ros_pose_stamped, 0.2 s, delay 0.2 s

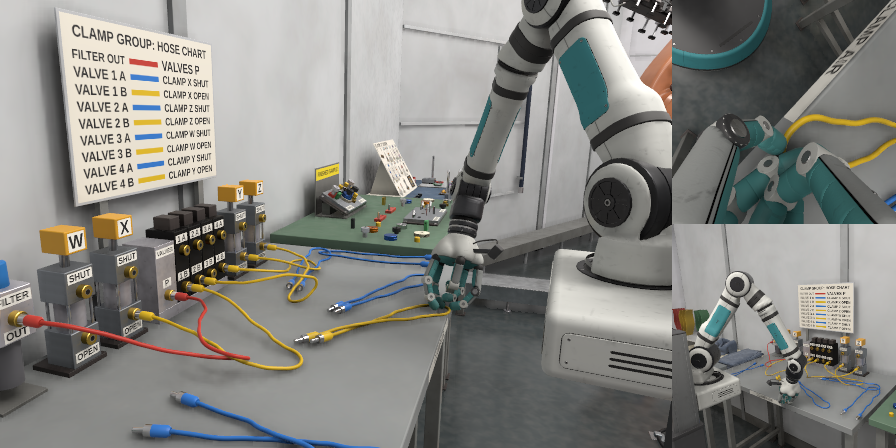R 354 -179 7, 5 44 -90, 100 1 6, 17, tips 0 -11 138, -20 7 93, 17 21 147, 2 12 140, 12 4 124. Base. Camera 159 806 393, 40 -89 -22, -91 -41 1
pose: {position: {x: 0.3542, y: -0.1786, z: 0.0068}, orientation: {x: -0.682, y: -0.695, z: -0.180, w: 0.141}}
gripper: {position: 0.0173}
thumb: {thumb_x: 0.0000, thumb_y: -0.0107, thumb_z: 0.1383}
index: {index_x: -0.0200, index_y: 0.0068, index_z: 0.0930}
middle: {middle_x: 0.0166, middle_y: 0.0211, middle_z: 0.1468}
ring: {ring_x: 0.0019, ring_y: 0.0123, ring_z: 0.1399}
little: {little_x: 0.0124, little_y: 0.0037, little_z: 0.1243}
base: {forward: 0.0000, left: 0.0000, turn_left: 0.000}

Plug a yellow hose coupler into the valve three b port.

pose: {position: {x: 0.3534, y: -0.2095, z: -0.0016}, orientation: {x: -0.700, y: -0.677, z: -0.180, w: 0.137}}
gripper: {position: 0.0158}
thumb: {thumb_x: 0.0000, thumb_y: -0.0081, thumb_z: 0.1367}
index: {index_x: -0.0200, index_y: 0.0067, index_z: 0.0939}
middle: {middle_x: 0.0106, middle_y: 0.0218, middle_z: 0.1460}
ring: {ring_x: -0.0085, ring_y: 0.0112, ring_z: 0.1450}
little: {little_x: 0.0127, little_y: 0.0036, little_z: 0.1240}
base: {forward: 0.0001, left: -0.0001, turn_left: 0.000}
